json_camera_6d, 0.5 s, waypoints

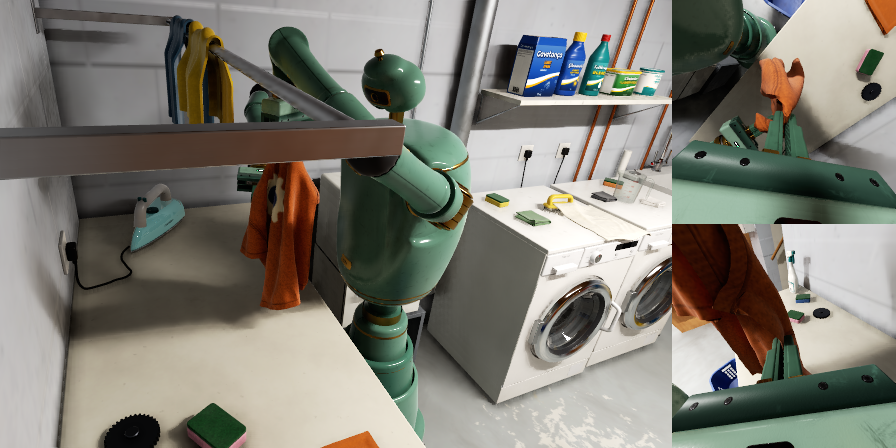R -193 -45 1100, 5 71 -70, -99 -7 -15, 3. L -110 -153 977, -8 89 44, -54 33 -77, 5. Base. Camera 1638, 9 -89 -44
{"right": {"position": [-0.193, -0.045, 1.100], "rotation": [0.152, -0.703, -0.695, -0.987, -0.069, -0.146], "gripper": 0.003}, "left": {"position": [-0.110, -0.153, 0.977], "rotation": [0.838, 0.302, -0.455, -0.540, 0.332, -0.774], "gripper": 0.005}, "base": [0.000, 0.000, 0.000]}

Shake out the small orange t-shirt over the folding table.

{"right": {"position": [-0.193, -0.086, 1.132], "rotation": [0.229, -0.517, -0.824, -0.969, -0.042, -0.243], "gripper": 0.003}, "left": {"position": [-0.100, -0.145, 0.984], "rotation": [0.741, 0.352, -0.573, -0.667, 0.279, -0.691], "gripper": 0.004}, "base": [0.000, 0.000, 0.000]}
